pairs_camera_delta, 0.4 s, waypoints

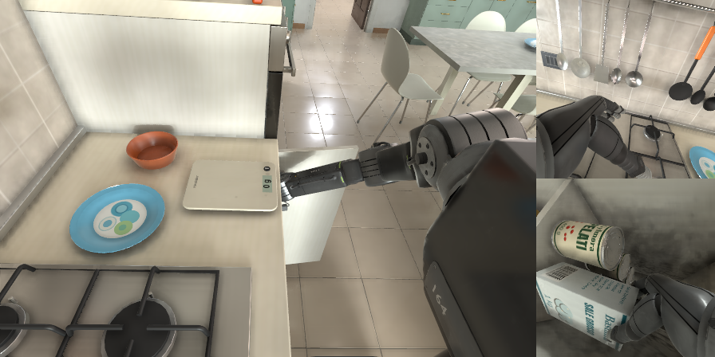R -117 91 952, -62 1 79, -65 55 -52, 44, tips 13 8 106, 20 65 105, 4 65 105, -10 61 102, -24 65 92. L -182 182 180, -39 -6 92, 89 -27 36, 81, tips 13 10 103, 18 -89 104, 3 -89 105, -11 -90 102, -24 -88 86. Camera 883, 6 -72 -69

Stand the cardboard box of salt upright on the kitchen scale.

R: position x=+33 y=+6 z=-12 rotation rx=+2.5 ry=-5.1 rz=-10.7 grip=-15 thumb thumb_x=-4 thumb_y=+35 thumb_z=-8 index index_x=-3 index_y=-23 index_z=-7 middle middle_x=-1 middle_y=-14 middle_z=-5 ring ring_x=+0 ring_y=-1 ring_z=+0 little little_x=+0 little_y=+0 little_z=+0 | L: position x=+1 y=+0 z=-1 rotation rx=+0.1 ry=-0.1 rz=+0.1
